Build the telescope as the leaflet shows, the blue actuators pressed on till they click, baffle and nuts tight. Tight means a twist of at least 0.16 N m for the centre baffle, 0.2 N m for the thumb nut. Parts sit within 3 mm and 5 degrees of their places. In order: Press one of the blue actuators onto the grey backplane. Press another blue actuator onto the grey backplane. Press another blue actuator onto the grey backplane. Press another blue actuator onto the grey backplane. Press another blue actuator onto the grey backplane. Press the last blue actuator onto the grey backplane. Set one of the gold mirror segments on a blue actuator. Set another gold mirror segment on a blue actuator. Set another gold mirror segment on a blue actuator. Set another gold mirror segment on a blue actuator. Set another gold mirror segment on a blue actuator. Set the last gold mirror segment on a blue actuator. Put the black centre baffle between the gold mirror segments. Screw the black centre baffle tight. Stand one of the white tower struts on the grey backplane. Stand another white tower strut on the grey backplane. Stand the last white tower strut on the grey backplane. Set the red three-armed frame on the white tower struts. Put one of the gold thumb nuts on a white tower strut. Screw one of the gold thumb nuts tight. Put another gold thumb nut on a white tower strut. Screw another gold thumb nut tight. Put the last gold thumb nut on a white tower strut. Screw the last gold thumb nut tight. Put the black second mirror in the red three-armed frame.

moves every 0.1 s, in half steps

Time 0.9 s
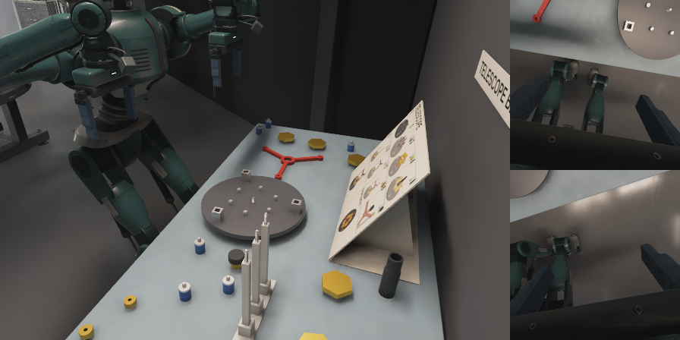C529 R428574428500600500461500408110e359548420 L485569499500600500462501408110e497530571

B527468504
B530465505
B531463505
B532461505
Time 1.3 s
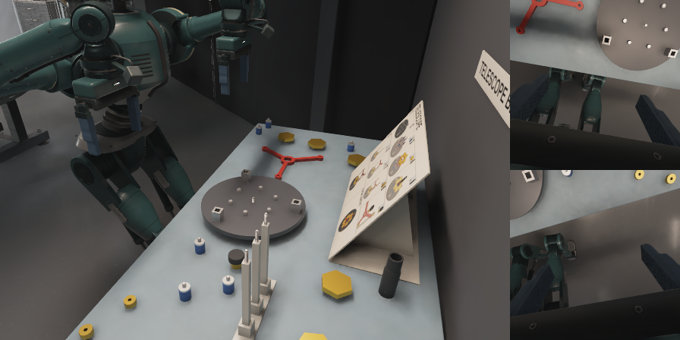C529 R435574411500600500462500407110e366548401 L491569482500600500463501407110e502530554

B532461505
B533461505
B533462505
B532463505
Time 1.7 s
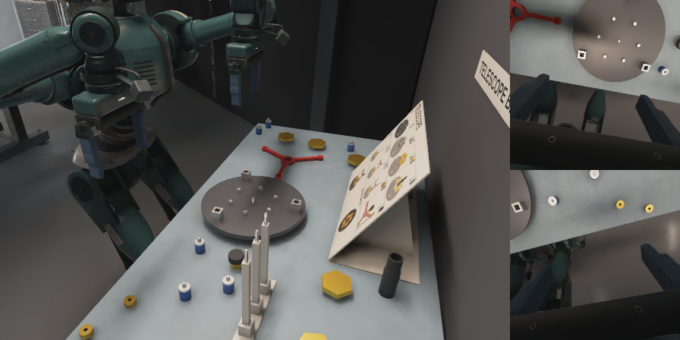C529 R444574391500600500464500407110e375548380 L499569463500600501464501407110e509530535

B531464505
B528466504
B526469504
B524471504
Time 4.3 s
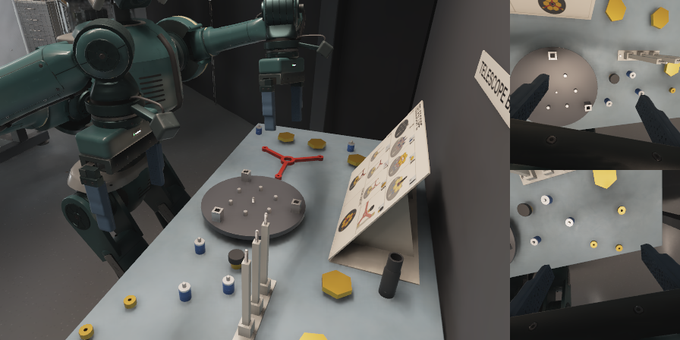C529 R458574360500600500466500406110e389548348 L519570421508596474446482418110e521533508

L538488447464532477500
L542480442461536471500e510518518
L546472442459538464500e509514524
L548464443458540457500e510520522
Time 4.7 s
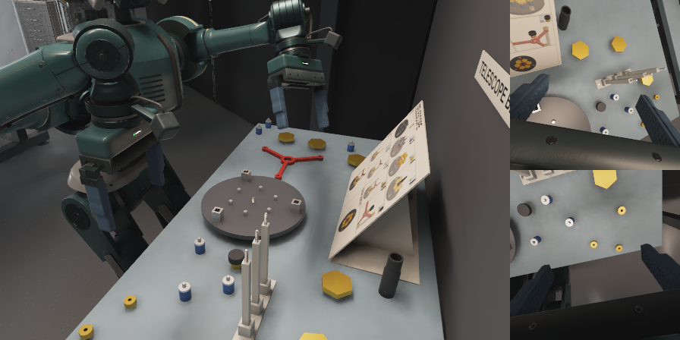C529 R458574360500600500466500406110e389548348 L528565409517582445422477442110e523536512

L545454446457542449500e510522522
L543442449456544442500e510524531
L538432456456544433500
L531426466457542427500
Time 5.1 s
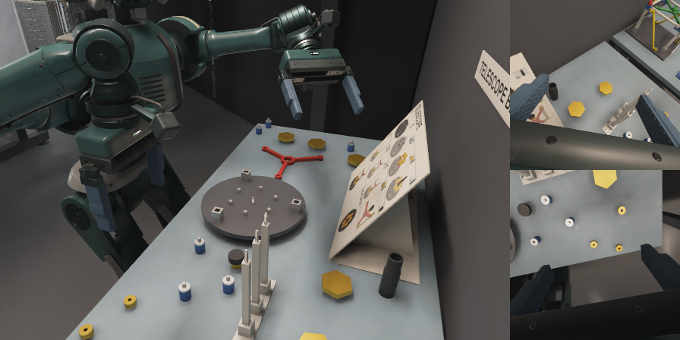C529 R458574360500600500466500406110e389548348 L536553399524551417403503474110e525541517

L524418476456540418500
L523408493461534403500
L517400510466530387500
L501402522468528378500
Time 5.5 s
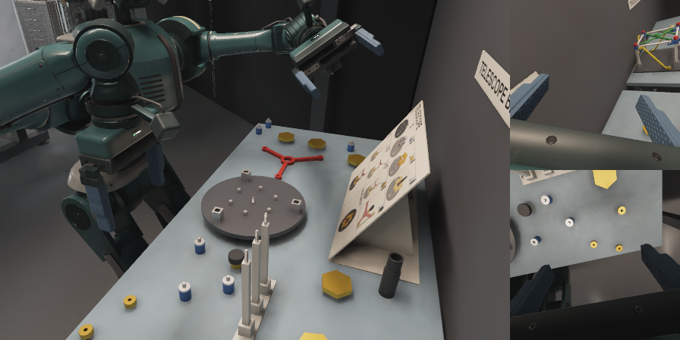C529 R458574360500600500466500406110e389548348 L540534399522509403425565489110e526544524

L479414532473528373500
L456432539476528370500
L436452548481530365500
L431482554486530368500
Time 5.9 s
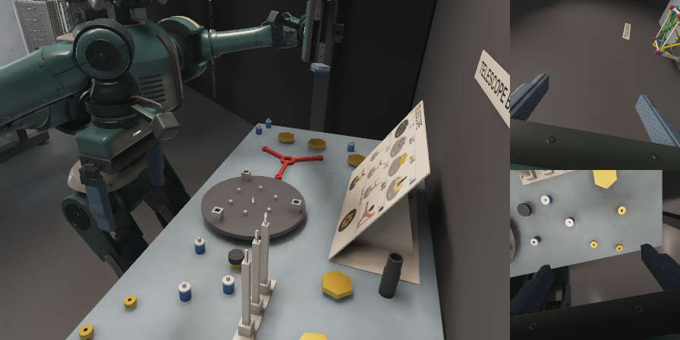C529 R458574360500600500466500406110e389548348 L530521407495483402506598483110e526542534

L433510559493528367500
L441540565499528369500
L451564572505532375500
L466584579513534381500
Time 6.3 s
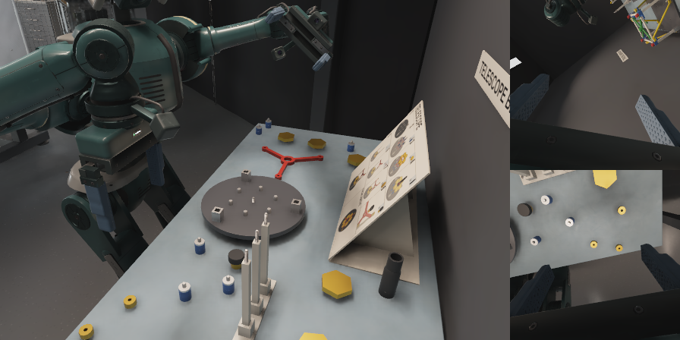C529 R458574360500600500466500406110e389548348 L519531422465503406579555473110e524536545

L481600588517536387500
L498608596524538396500
L516610604528540405500
L530606613533540414500
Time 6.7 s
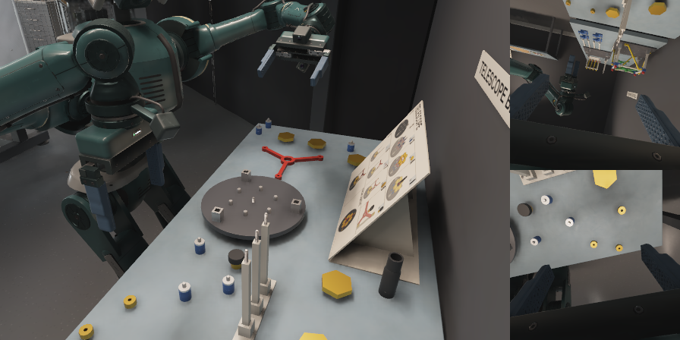C529 R458574360500600500466500406110e389548348 L519550439459542419589502455110e519531555

L541598620538538423500
L549586624541536431500
L552574625541536440500
L553562624540532450500
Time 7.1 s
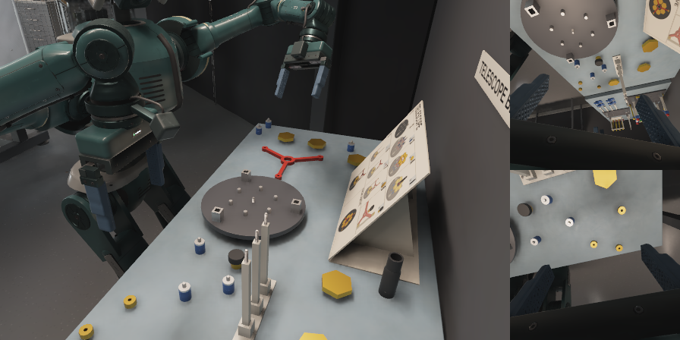C529 R458574360500600500466500406110e389548348 L529571469474583450564476427110e515529564

L554550622542528458500e480488528
L547536612540524466500e481486522
L543524603538522471500
L538516595535518477500
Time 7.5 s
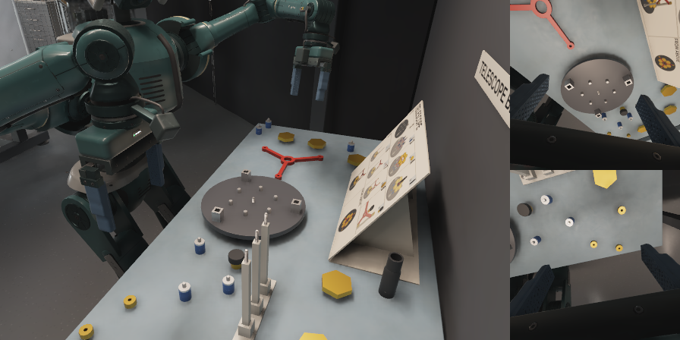C529 R458574360500600500466500406110e389548348 L539578492489597478544485411110e511528570

L532510583531514481500
L526506572526510486500
L520504558520508490500
L514502542517506492500
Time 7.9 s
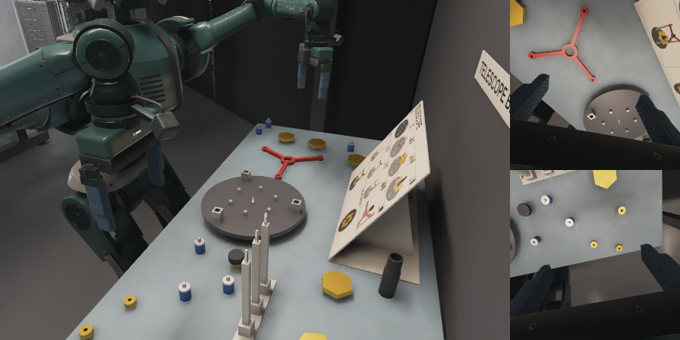C529 R458574360500600500466500406110e389548348 L544580506498600496536497407110e508528573

L509500528511504494500
L505498513
hold
L500500500
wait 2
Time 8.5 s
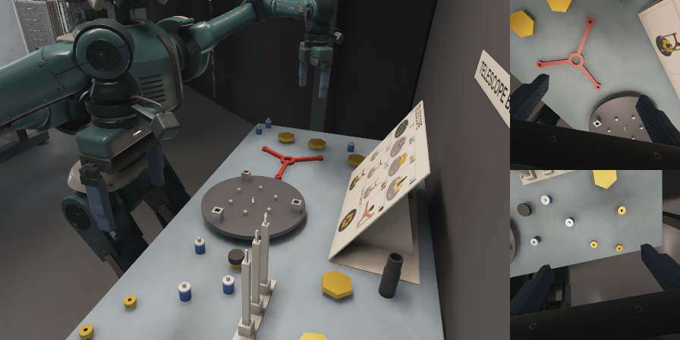C529 R458574360500600500466500406110e389548348 L545579509500600500535500406110e508528574

R505522509500504500460
R510548516500506500460
R514570522500510500460
R517584525500512500460
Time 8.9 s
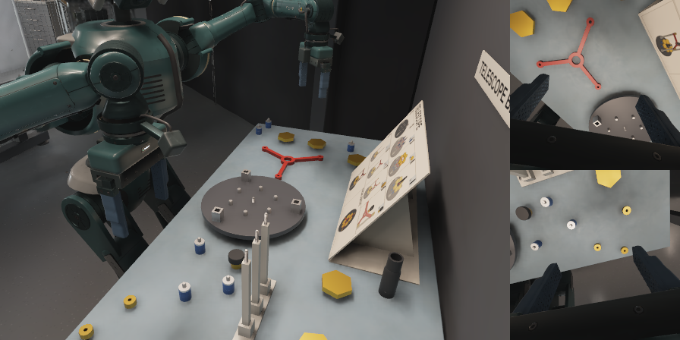C529 R460583362500600500462500408086e389549348 L545579509500600500535500406110e508528574

R519592531500514500460
R519592531498514499460e511504496 Le502500501
R519590531499514497460e518504495
R520602533499516497467e528502493
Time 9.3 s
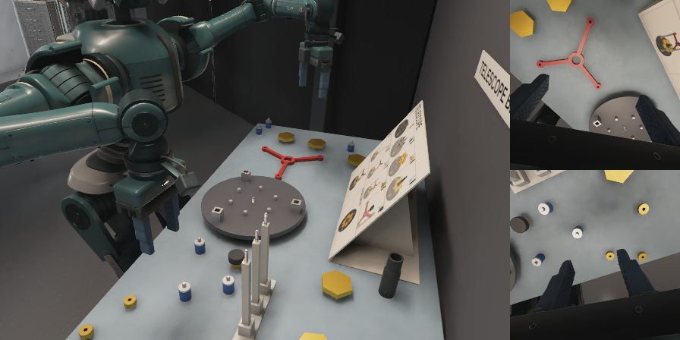C529 R463598367499600500454500411054e391549347 L545579509500600500535500406110e508528574

R521602532500514500500e537498491
R520588529501512498500e542502491
R515574525499510497500e540508494
R511560518499508497500
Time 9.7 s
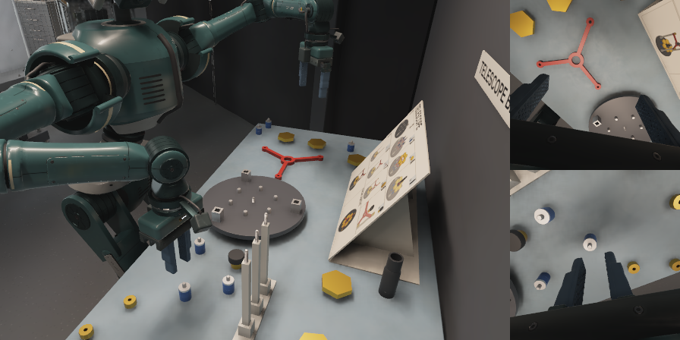C529 R467621375500600500445500417026e400550345 L545579509500600500535500406110e508528574

R508534510501506498500
hold
R500500500500500500500
hold
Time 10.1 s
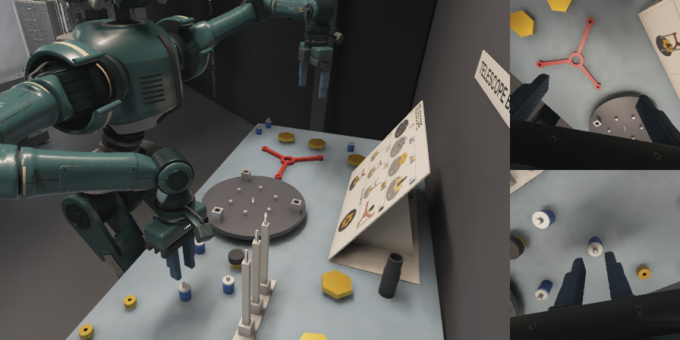C529 R468625376500600500443500418026e402550345 L545579509500600500535500406110e508528574

R500504500500500500489
R497522501500500500500
R497542501
R498550499
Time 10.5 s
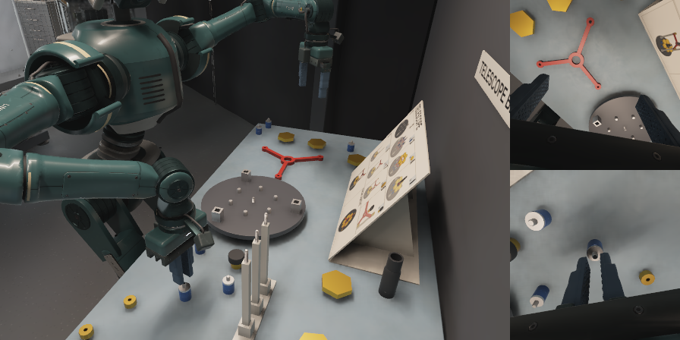C529 R468631377500600500443500418015e403551345 L545579509500600500535500406110e508528574

R498544499
R498526499
R500510500
hold
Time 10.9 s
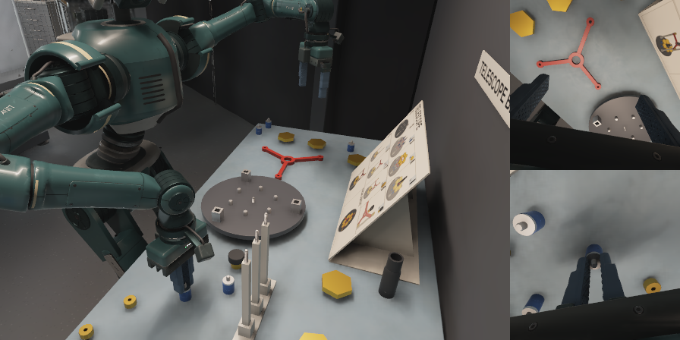C529 R468635376500600500443500418015e405552345 L545579509500600499535500406110e508528574

R500502500500500500485
hold
hold
hold
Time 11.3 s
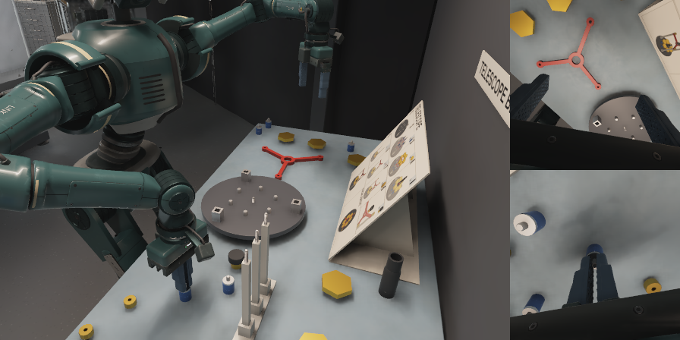C529 R468635377500600500443500418006e405552345 L545579509500600500535500406110e508528574

hold
hold
R505478509500498500500
R511456523500496500500
R528446550498492499500
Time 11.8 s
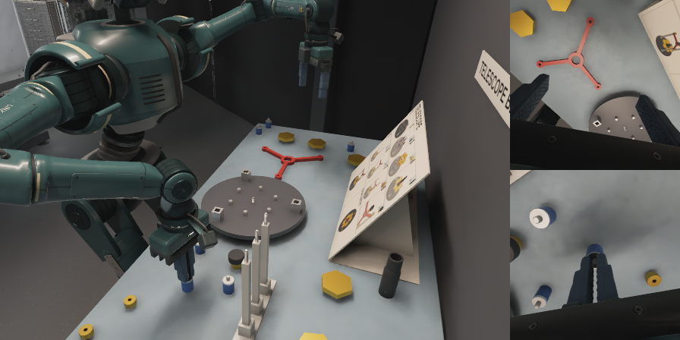C529 R470630380500600500444500417006e406551345 L545579509500600500535500406110e508528574

R540454576499490502500
R550462591500488500500
R555470596500486500500
R556478598500486500500
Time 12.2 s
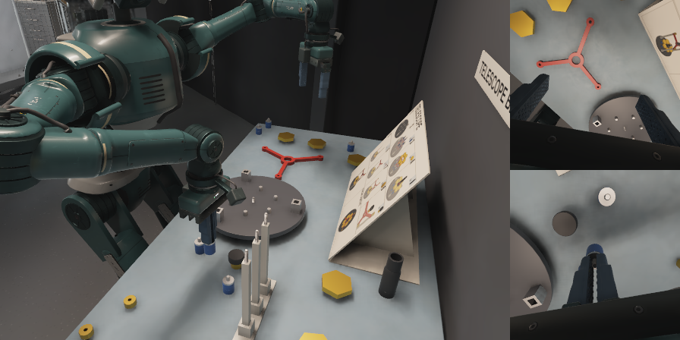C529 R478623396500600499451499413006e426547346 L545579509500600500535500406110e508528574

R557486601500486500500
R557492601501488498500
R555496600501488498500e607490558
R551500599501488498500e599494563
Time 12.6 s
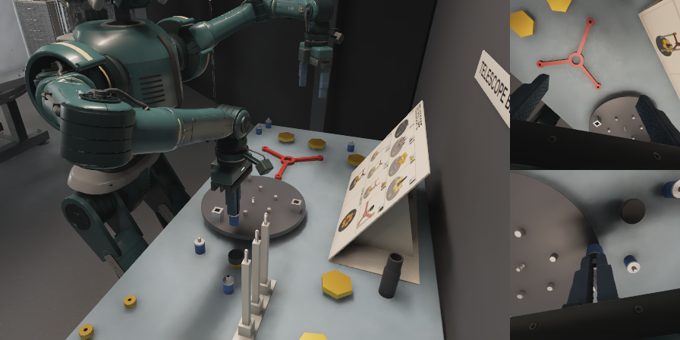C529 R490621418500600499460499408006e451545357 L545579509500600500535500406110e508528574

R545504589501488498500e584498565
R531504567502492501500
R517504539502494501500
R508500517
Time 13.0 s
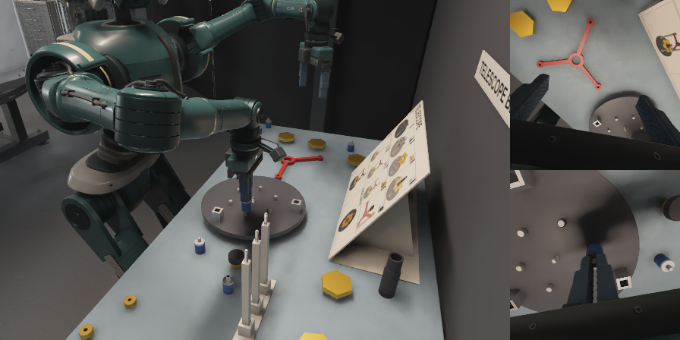C529 R497622433499600500466500406006e465545367 L545579509500600500535500406110e508528574

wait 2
R501500498
hold
R497504503
R492506507
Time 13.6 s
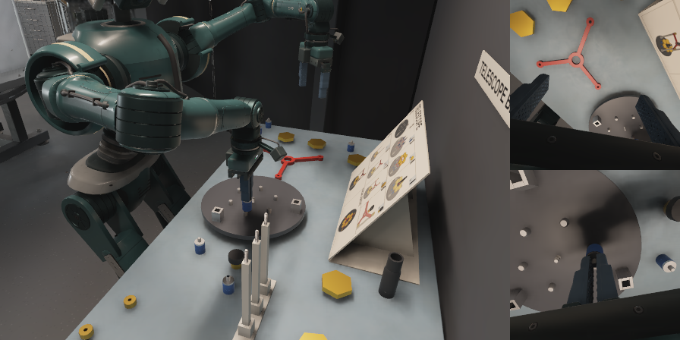C529 R497622433500600500466500406006e465545368 L545579509500600500535500406110e508528574

R495506506
R497504503
R500510500
R500518500
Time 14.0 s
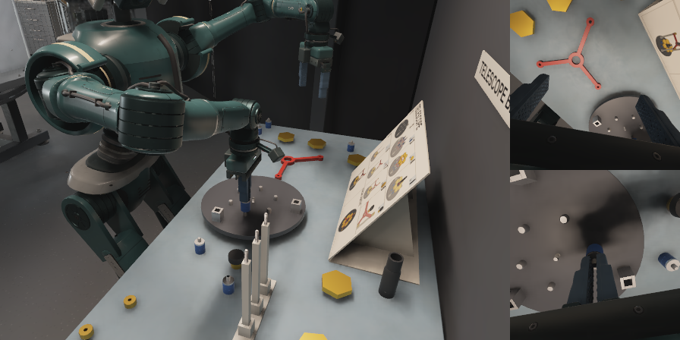C529 R496623434500600500466500406006e466546368 L545579509500600500535500406110e508528574

R500522500
R500520500
R500514500499500497500
hold
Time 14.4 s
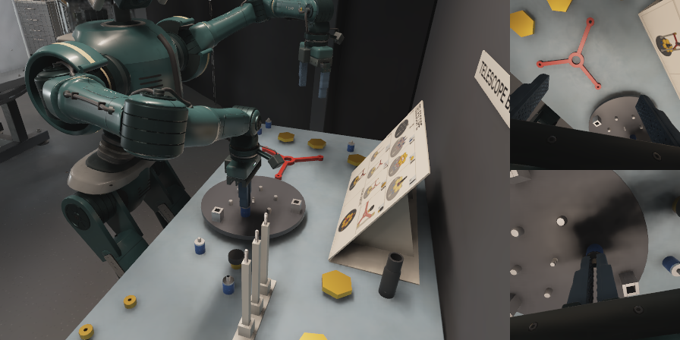C529 R496627434500600500466500406006e466548369 L545579509500600500535500406110e508528574

R501504498500500500500
hold
hold
R500510500
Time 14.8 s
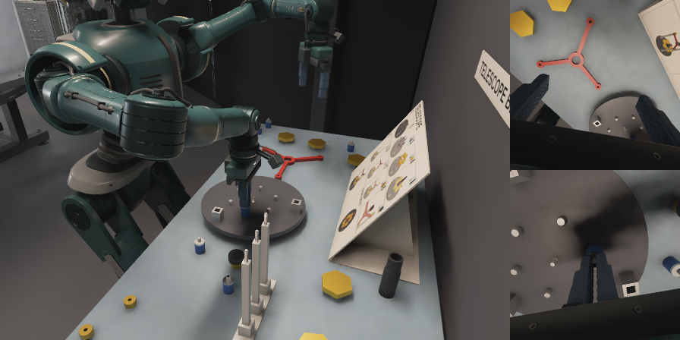C529 R496627434500600500466500406006e466548369 L545579509500600500535500406110e508528574

R501518498
R501524498
R501528498
R501530498
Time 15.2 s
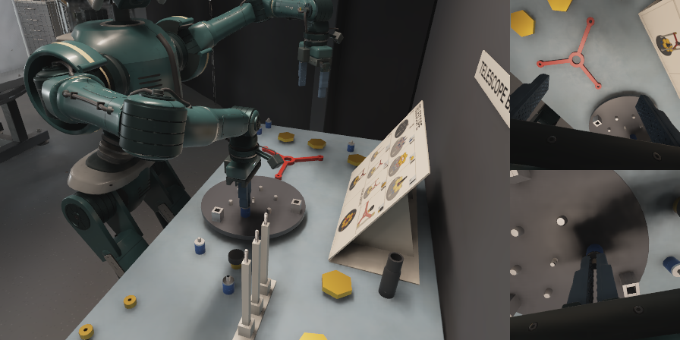C529 R496627434500600500466500406006e466548369 L545579509500600499535499406110e508528574

R501528498
R501520498
R501512498
R501504498
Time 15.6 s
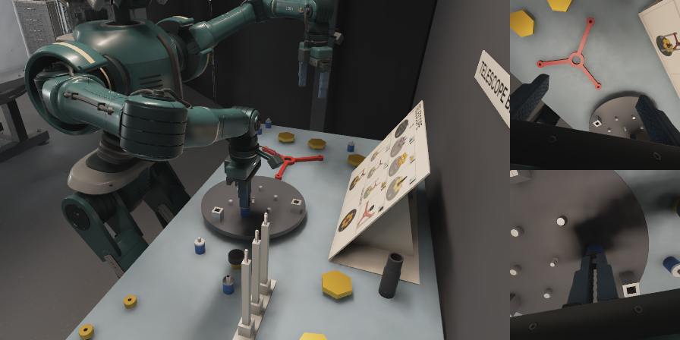C529 R496627434500600500466500406006e466548369 L545580509500600500535500406110e508528574

R501496498
R500494500
hold
hold
R500494500498500499520
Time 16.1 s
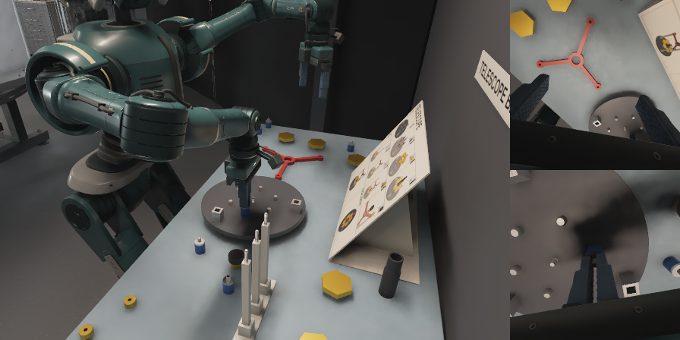C529 R496627434500600500466500406006e466548368 L545579509500600500535500406110e508528574

hold
hold
hold
hold
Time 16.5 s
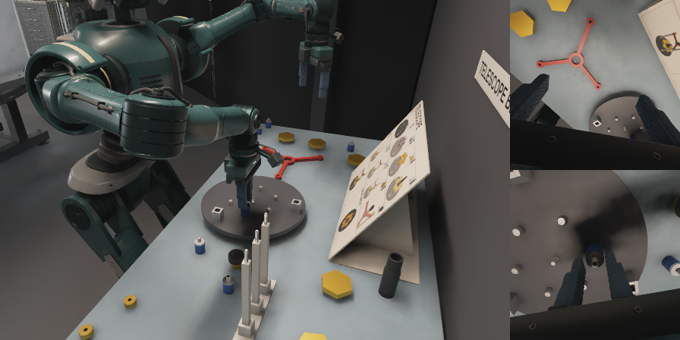C529 R496626434500600500466500406026e466548369 L545579509500600500535500406110e508528574

hold
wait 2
R496484494
R489468486
R470464471
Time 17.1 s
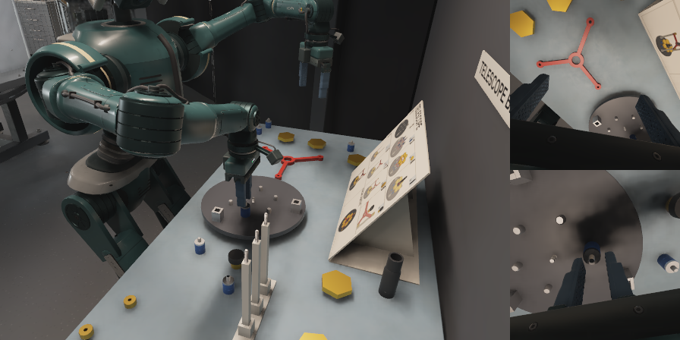C529 R495623433500600499466500406026e464546367 L545579509500600500535500406110e508528574

R452474456
R440490444
R435504439e424498445
R432518438e417506446
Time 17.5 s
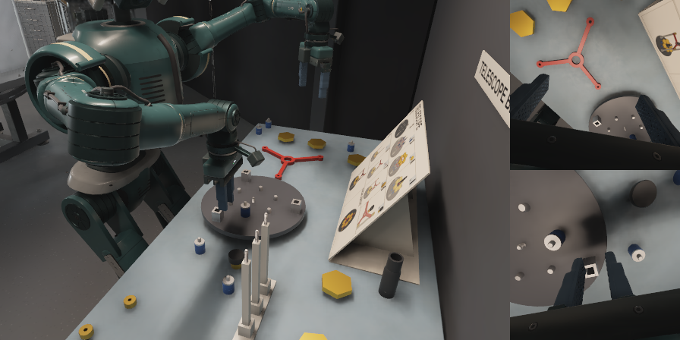C529 R484620422501600500466500406026e451544357 L545579509500600499535500406110e508528574

R435524441e419512456
R445524453501500503500e429516467
R457518465e441512475
R476510480
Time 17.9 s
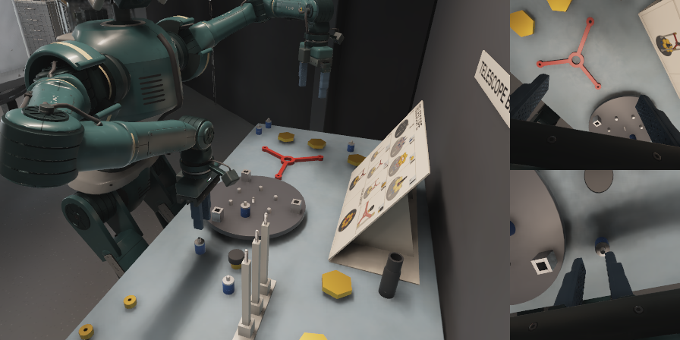C529 R472625411500600500466500406026e435547349 L545579509500600499535500406110e508528574

R492504494
hold
hold
R499522497500500500489
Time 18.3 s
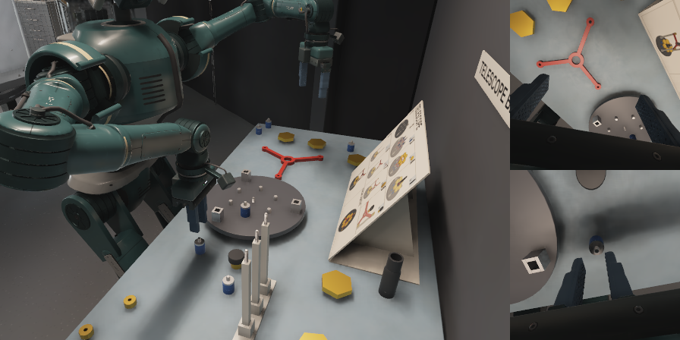C529 R471625411500600500466500406026e434547349 L545579509500600500535500406110e508528574

R498544495
R497552497
R499544497
R498526499
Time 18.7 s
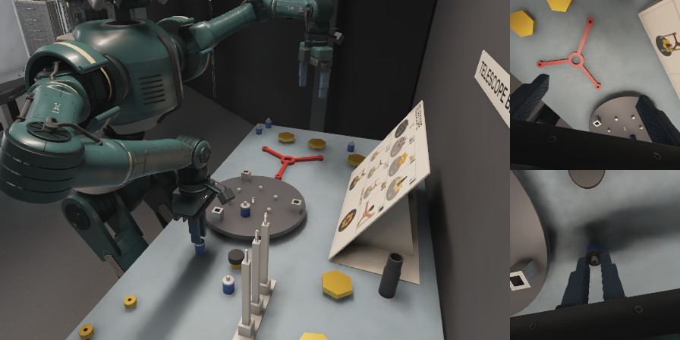C529 R470634410500600500466500406015e435552349 L545579509500600500535500406110e508528574

R500508500
hold
R500502500500500500485
hold
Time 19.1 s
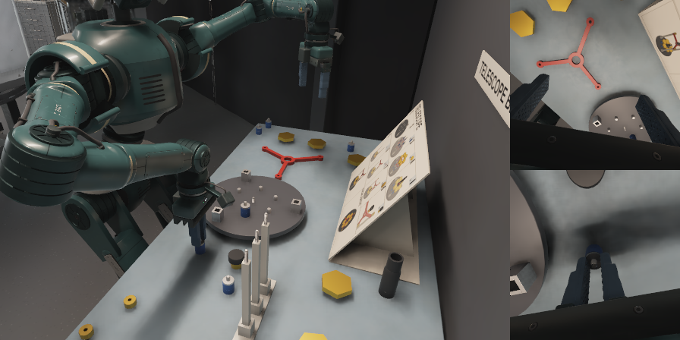C529 R470635410500600500466500406015e435552349 L545579509500600500535500406110e508528574

hold
hold
hold
hold
R503474503
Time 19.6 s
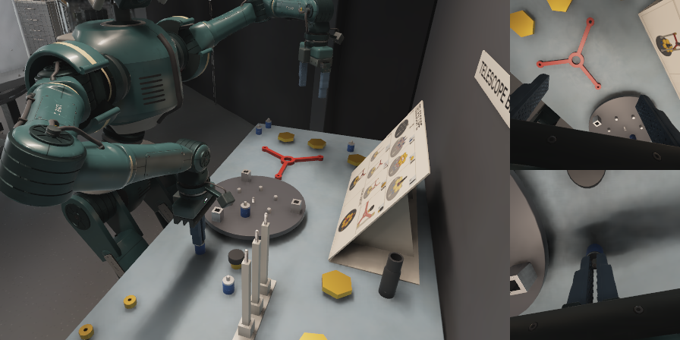C529 R470635410500600500466500406007e435552349 L545579509500600500535500406110e508528574

R506444511
R515420529e525458514
R523414546e546448524
R531424563
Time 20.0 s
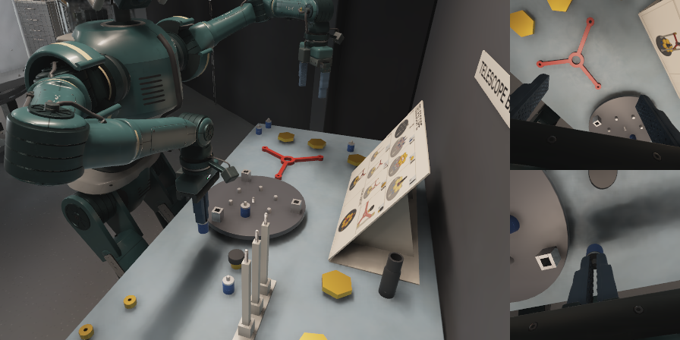C529 R472623414500600500466500406007e440545351 L545579509500600500535500406110e508528574

R536444576500502500500
R539478586
R542506594
R540530591e593512576
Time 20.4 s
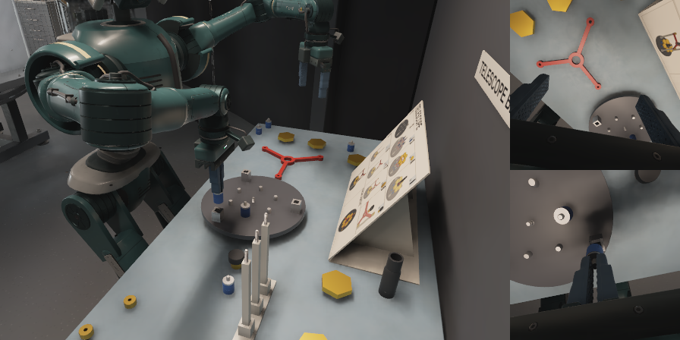C529 R481615433499600499466499406007e459541363 L545579509500600500535500406110e508528574

R535538578501498498500
R523534555
R513522530
R506510511
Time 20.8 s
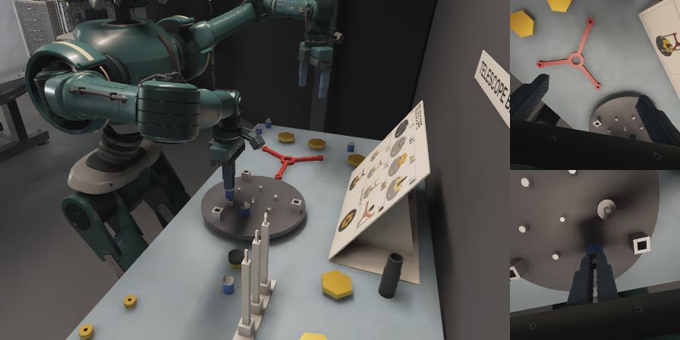C529 R486621445500600499466499406007e471544374 L545579509500600500535500406110e508528574

R503504503
hold
hold
R498504499
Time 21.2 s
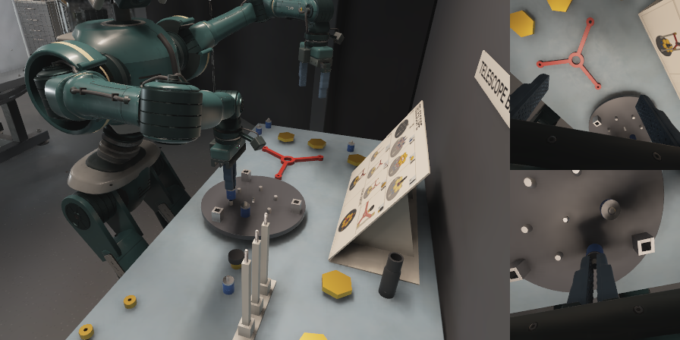C529 R486622446500600500466500406007e471545375 L545579509500600500535500406110e508528574

R496508498
R498514499
R501518498
R501522498
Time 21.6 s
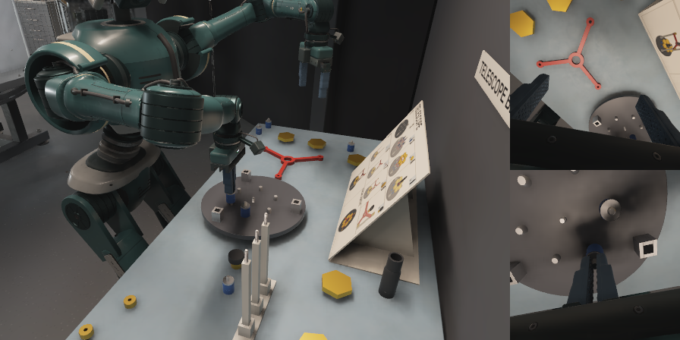C529 R486625446500600500466500406007e471546375 L545579509500600500535500406110e508528574

R500520500
R500514500
hold
hold
R500512500
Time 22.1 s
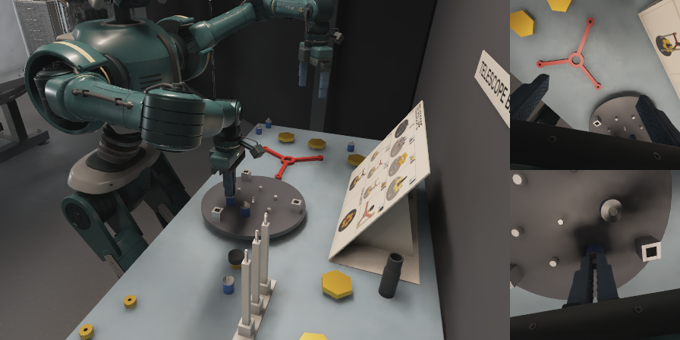C529 R486627446500600500466500406007e472548375 L545579509500600500535500406110e508528574

R500518500
R501524498
R501528498
R501530498
R501528498
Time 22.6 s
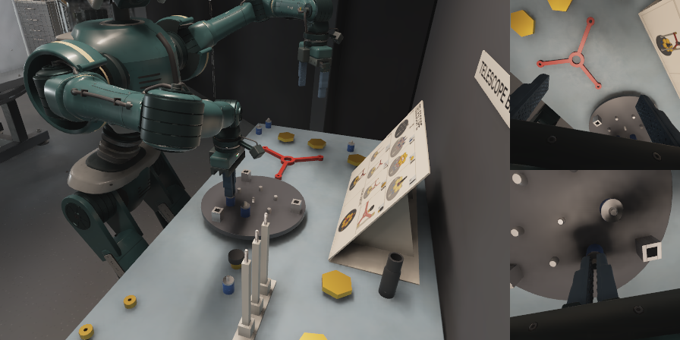C529 R486627446500600500466500406007e472548375 L545579509500600499535499406110e508528574

R501522498
R501512498
R501504498 L503500499
R500496500
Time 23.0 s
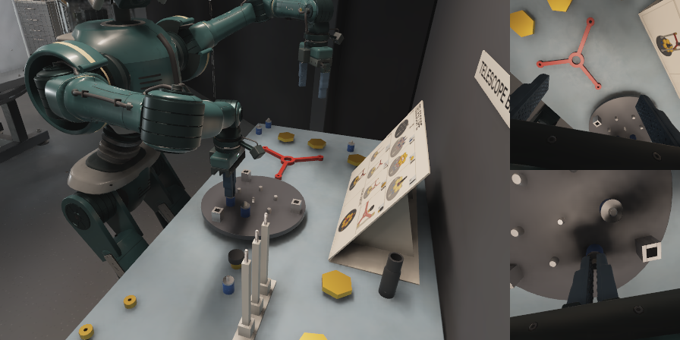C529 R486627446500600500466500406007e471548375 L545580509500600500535500406110e508528574

R500494500
hold
hold
R500494500498500499519
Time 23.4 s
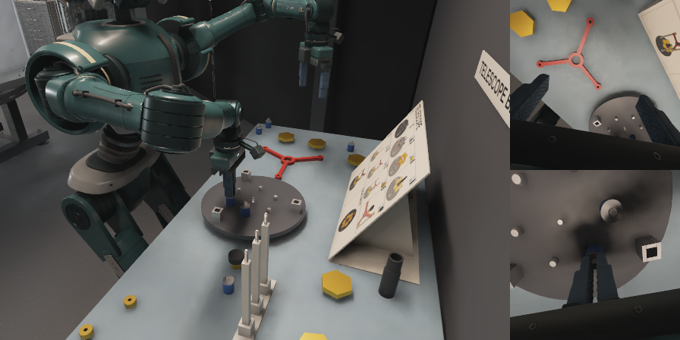C529 R486627446500600500466500406007e471548375 L545579509500600500535500406110e508528574

hold
hold
hold
hold
hold
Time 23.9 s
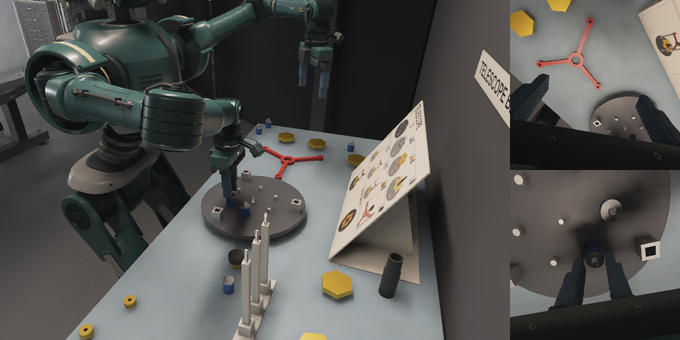C529 R486626446500600500466500406026e472547375 L545579509500600500535500406110e508528574

hold
hold
R501482489
R500462476
R502460448
